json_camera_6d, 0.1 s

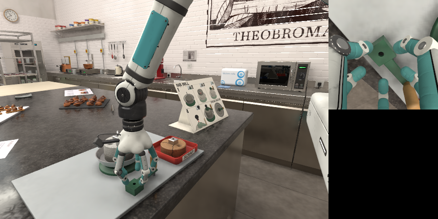R -87 197 578, 0 96 27, 60 -22 77, 59, tips 0 -38 147, 36 -12 147, 22 31 147, -22 30 147, -36 -12 147. Camera 411, -1 -96 -27
{"arm": {"position": [-0.087, 0.197, 0.578], "rotation": [-0.801, -0.157, 0.578, 0.599, -0.216, 0.771], "gripper": 0.059, "thumb": [0.000, -0.038, 0.147], "index": [0.036, -0.012, 0.147], "middle": [0.022, 0.031, 0.147], "ring": [-0.022, 0.030, 0.147], "little": [-0.036, -0.012, 0.147]}}

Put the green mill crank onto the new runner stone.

{"arm": {"position": [-0.087, 0.208, 0.582], "rotation": [-0.801, -0.156, 0.578, 0.598, -0.215, 0.772], "gripper": 0.060, "thumb": [0.000, -0.038, 0.147], "index": [0.036, -0.012, 0.147], "middle": [0.022, 0.031, 0.147], "ring": [-0.022, 0.031, 0.147], "little": [-0.036, -0.012, 0.147]}}
